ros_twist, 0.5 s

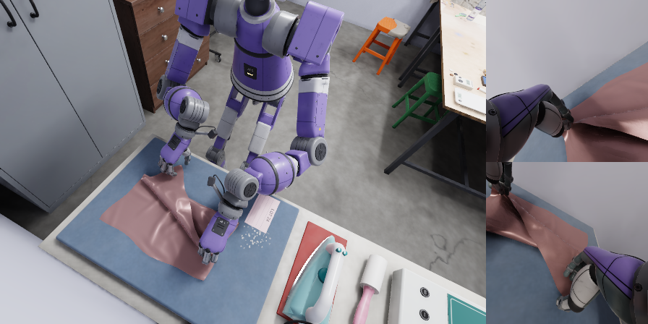R 451 -48 846, -9 4 -99, 95 -30 -10, 40, tips 15 19 124, 21 74 126, 4 74 125, -12 75 121. L 649 178 854, 24 1 -97, -97 -3 -24, 0, tips 13 -47 122, 21 -54 125, 3 -57 126, -12 -49 122. Camera 809 266 1563, -56 -16 -81, -44 89 13

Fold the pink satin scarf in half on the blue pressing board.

right_twist: {linear: {x: -0.007, y: -0.011, z: -0.019}, angular: {x: -0.01, y: 0.01, z: 0.05}}
right_gripper: {position: 0.040}
right_thumb: {thumb_x: 0.000, thumb_y: 0.000, thumb_z: 0.000}
right_index: {index_x: 0.000, index_y: 0.000, index_z: 0.000}
right_middle: {middle_x: 0.000, middle_y: 0.000, middle_z: 0.000}
right_ring: {ring_x: 0.000, ring_y: 0.000, ring_z: 0.000}
left_twist: {linear: {x: -0.137, y: -0.010, z: 0.050}, angular: {x: -0.01, y: -0.15, z: -0.05}}
left_gripper: {position: 0.000}
left_thumb: {thumb_x: 0.002, thumb_y: -0.013, thumb_z: -0.006}
left_index: {index_x: -0.001, index_y: 0.008, index_z: -0.003}
left_middle: {middle_x: 0.001, middle_y: 0.005, middle_z: -0.002}
left_ring: {ring_x: 0.000, ring_y: 0.000, ring_z: 0.000}
